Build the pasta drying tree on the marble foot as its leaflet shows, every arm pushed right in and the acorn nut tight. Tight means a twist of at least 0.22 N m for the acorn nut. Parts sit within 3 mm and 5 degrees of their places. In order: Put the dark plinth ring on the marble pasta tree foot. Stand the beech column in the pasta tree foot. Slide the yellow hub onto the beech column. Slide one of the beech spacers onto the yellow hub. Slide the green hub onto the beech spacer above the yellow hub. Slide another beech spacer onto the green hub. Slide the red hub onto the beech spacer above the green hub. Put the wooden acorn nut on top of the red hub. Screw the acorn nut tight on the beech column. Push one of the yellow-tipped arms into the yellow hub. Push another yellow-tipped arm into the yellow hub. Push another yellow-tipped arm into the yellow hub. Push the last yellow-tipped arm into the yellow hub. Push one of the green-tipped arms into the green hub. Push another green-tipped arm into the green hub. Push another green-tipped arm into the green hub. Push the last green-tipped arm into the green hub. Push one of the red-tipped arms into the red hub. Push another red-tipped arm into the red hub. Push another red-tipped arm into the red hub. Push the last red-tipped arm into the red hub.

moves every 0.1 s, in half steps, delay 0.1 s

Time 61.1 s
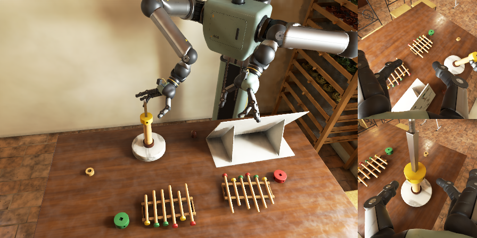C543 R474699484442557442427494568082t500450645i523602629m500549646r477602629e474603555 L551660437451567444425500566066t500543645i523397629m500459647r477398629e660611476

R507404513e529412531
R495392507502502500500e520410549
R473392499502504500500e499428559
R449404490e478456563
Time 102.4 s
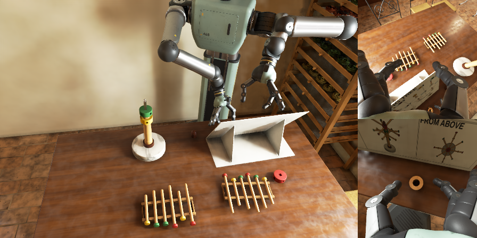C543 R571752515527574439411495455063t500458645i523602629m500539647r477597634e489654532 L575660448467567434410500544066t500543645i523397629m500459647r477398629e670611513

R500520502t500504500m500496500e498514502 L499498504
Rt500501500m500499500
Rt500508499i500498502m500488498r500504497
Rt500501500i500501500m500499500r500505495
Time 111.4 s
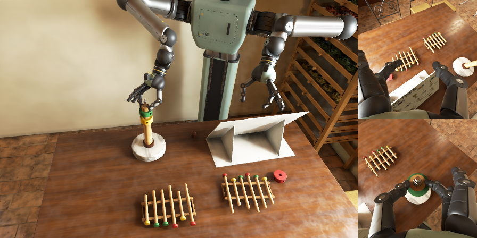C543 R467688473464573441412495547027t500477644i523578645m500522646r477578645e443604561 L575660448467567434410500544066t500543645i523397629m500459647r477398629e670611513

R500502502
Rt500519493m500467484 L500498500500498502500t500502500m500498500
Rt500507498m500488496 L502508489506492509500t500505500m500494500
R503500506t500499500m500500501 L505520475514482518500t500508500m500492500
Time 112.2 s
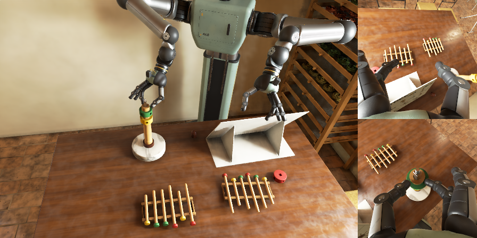C543 R470686480465573441412495547030t500476644i523578645m500523646r477578645e442602563 L577667437465571439407467515081t500550645i523397629m500452647r477398629e670616512

R490464553t500492500i500514492m500507500r500514492e494454540 L512532459532456541500
R464460544498498500500t500489500i500515491m500511500r500514492e471470559 L511532461532456539500
R445458539496498499500t500487500i500513491m500512500r500513492e452492575 L511532463532454537500
R434456537496498499500t500487500i500512491m500512500r500510493 L508530466532452537500
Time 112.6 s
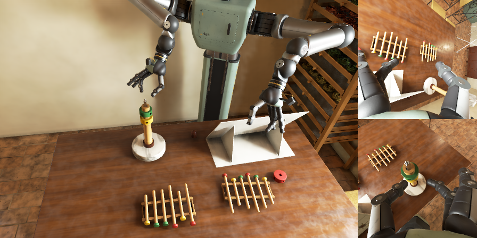C543 R464677490465571439411496546049t500467644i523592637m500532646r477592637e437595575 L580675428464575445422443473081t500550645i523397629m500451647r477398629e668619509

R426450539494496499500i500509493r500509494 L508530470532452537500
R422442540492496500500i500506495r500507495 L512530469532452537500
R422444540494496499500i500504497 L515530473533452534500
R427448535496498499500r500502498 L515532475533452534500
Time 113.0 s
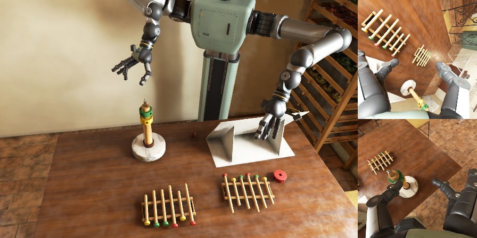C543 R448666498468569435410499544065t500458644i523601630m500540646r477602630e424600599 L582682421462578450456438435081t500550645i523397629m500451647r477398629e665623506

R442460526496498499500 L515534475533452532500e485512487
R461474518r500502498 L517534474534450530500e483506487
R479486508r500503497 L518532478534450530500
L519534480534450530500
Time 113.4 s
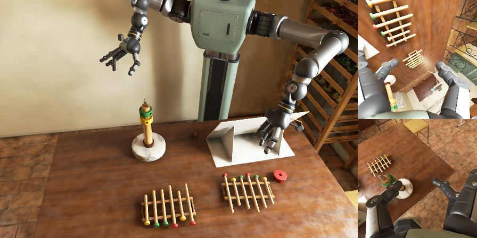C543 R438660501469568433409500542066t500457644i523603629m500540646r477600631e421605611 L586690415461581457498452412081t500550645i523397629m500451647r477398629e662625504

R500496502 L521534484534448528500
L522534486536448526500
L520534488536448526500
L518530490533452524500
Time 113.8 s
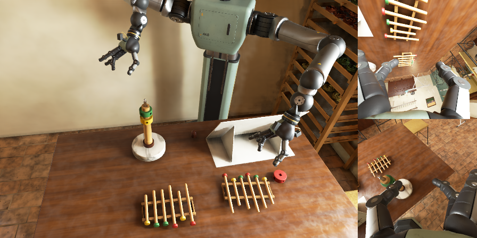C543 R438660501469568433410500543066t500457644i523603629m500540646r477600631e421605611 L590698412459584463541481411081t500550645i523397629m500451647r477398629e659630501

L511518496519470515500
hold
L500498502
hold
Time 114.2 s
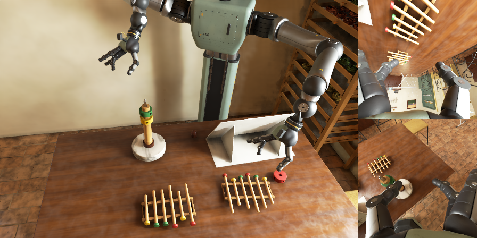C543 R438660501469568433410500543066t500457644i523603629m500540646r477600631e421605611 L591701411459584465554492416081t500550645i523397629m500451647r477398629e659631500

L500498502500498500500
L509508506507490505500
L519520513516478509500
L525530515523466514500
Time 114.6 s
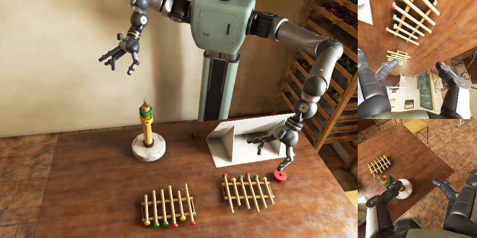C543 R438660501469568433410500543066t500457644i523603629m500540646r477600631e421605611 L593703412459585467561498421081t500550645i523397629m500451647r477398629e660632501

L528534519528458517500
L530534519532452518500
L530534519536448519500
L528532517536448517500
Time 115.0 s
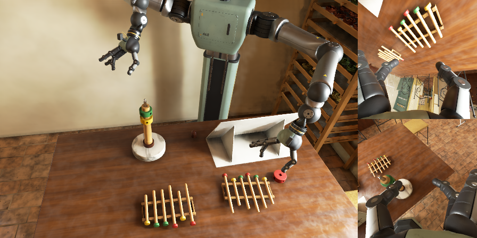C543 R439660501469568433410500543066t500457644i523603629m500540646r477600631e421605611 L599711415458586472582524449081t500550645i523397629m500451647r477398629e662637502

L526532519536448517500
L524530518536448515500e496510499
L525528515535448513500
L525526513535446513500
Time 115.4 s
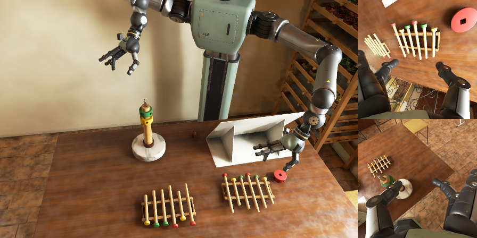C543 R439660501469568433410500543066t500457644i523603629m500540646r477600631e421605611 L605717418457588479590542493081t500550645i523397629m500451647r477398629e662640503

L524530518537446513500
L523528516537446511500
L523528514536446509500
L523528516536446509500
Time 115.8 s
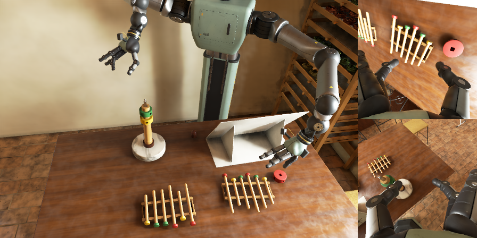C543 R439660501469568433410500543066t500457644i523603629m500540646r477600631e421605611 L610724421457589486579545541081t500550645i523397629m500451647r477398629e661643502

L523528516536446507500
L525528515536446505500
L525530515536446505500
L528534517536446505500
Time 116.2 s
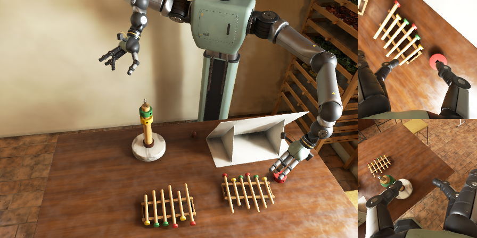C543 R439660501469568433410500543066t500457644i523603629m500540646r477600631e421605611 L616731424456590493552531579081t500550645i523397629m500451647r477398629e658647501

L528534519535446503500
L528534519533450502500
L528532519529456502500
L524528518525464501500
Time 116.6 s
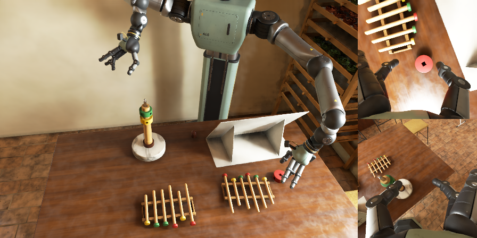C543 R439660501469568433410500543066t500457644i523603629m500540646r477600631e421605611 L622739428456590499517509598081t500550645i523397629m500451647r477398629e655652500

L517520513518474498500
L510510508
L503502504502496500500
hold
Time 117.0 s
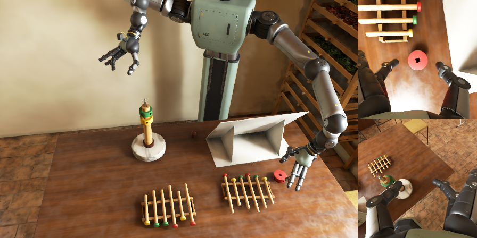C543 R438660501469568433410500543066t500457644i523603629m500540646r477600631e421605611 L624742429456590501505501600081t500550645i523397629m500451647r477398629e653654499

hold
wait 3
L499496504
hold
hold
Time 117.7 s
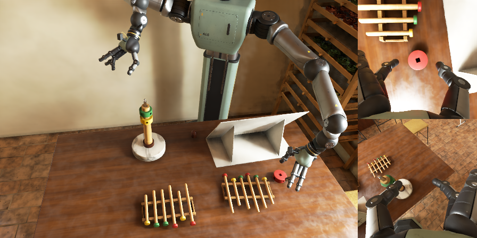C543 R438660501469568433410500543066t500457644i523603629m500540646r477600631e421605611 L624742429456590501505501600081t500550645i523397629m500451647r477398629e653653499

hold
L494516503t500496500m500503500
L493534504t500495500m500505500
L493540505t500485499i500504503m500519498r500504503
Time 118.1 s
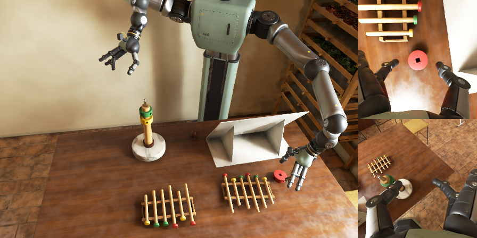C543 R439660501469568433410500543066t500457644i523603629m500540646r477600631e421605611 L624744429456590501505501600079t500549645i523397629m500452647r477398629e651655498

L493538505t500498500i500500499m500501500r500500499
L497534505t500495500i500501501m500510499r500501500
L499530504t500505500i500497498m500493500r500497498e476512492
L498516502m500495500r500499500
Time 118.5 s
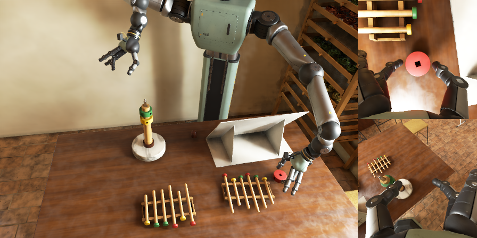C543 R439660501469568433410500543066t500457644i523603629m500540646r477600631e421605611 L623753430456590501505501600063t500543645i523398630m500462646r477399630e647659497

Lr500499499
Lt500502500
hold
Lt500498500m500502500
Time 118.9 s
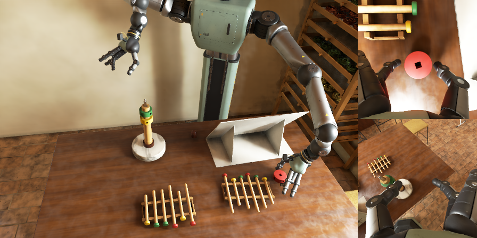C543 R438660501469568433410500543066t500457644i523603629m500540646r477600631e421605611 L623754429456590501505501600072t500546645i523397629m500456646r477398629e646659497

Lt500495500m500505500r500499500
hold
Lt500495500m500505500
Lt500495500m500505500
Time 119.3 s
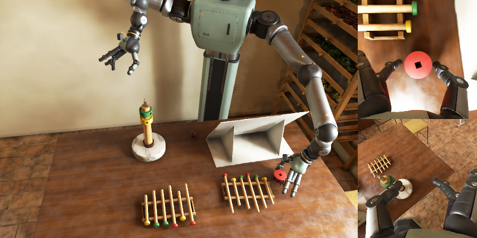C543 R438660501469568433410500543066t500457644i523603629m500540646r477600631e421605611 L623754429456590501505501600064t500542645i523397629m500461646r477397629e646659497

Lt500495500m500505500
Lt500495500m500505500
Lt500495500m500505500
Lt500499500m500505500
Lt500494499i500501501m500509498r500501501
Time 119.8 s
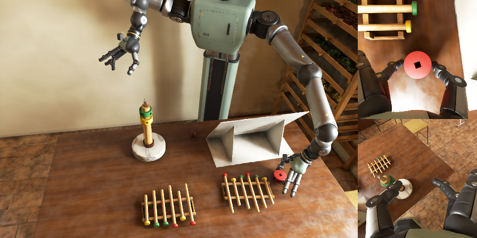C543 R438660501469568433410500543066t500457644i523603629m500540646r477600631e421605611 L623754429456590501505501600054t500538645i523397629m500466647r477397629e646659497

Lt500483496i500503503m500525493r500503503
Lt500472492i500506506m500539485r500506505
Lt500470491i500508506m500541483r500507506
Lt500469490i500508506m500543482r500507505
Lt500470491i500507505r500506505
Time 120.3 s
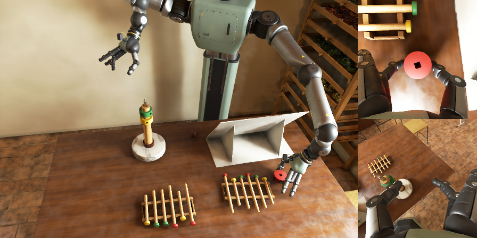C543 R439660501469568433410500543066t500457644i523603629m500540646r477600631e421605611 L623755429456590501505501600050t500535644i523407637m500467646r477404635e646659497

Li500503502r500507505
L499494506r500507504
L501482504
L501466504i500498499r500505503
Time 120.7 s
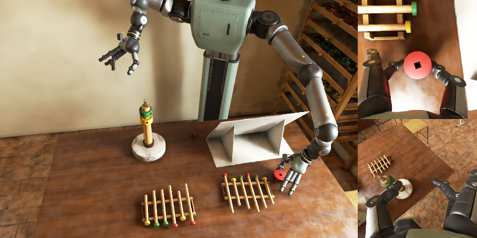C543 R439660501469568433410500543066t500457644i523603629m500540646r477600631e421605611 L623753429456590501505501600050t500535644i523413642m500467646r477413640e648658498

L500454502r500507504
L501450504
L501454504
L499464504
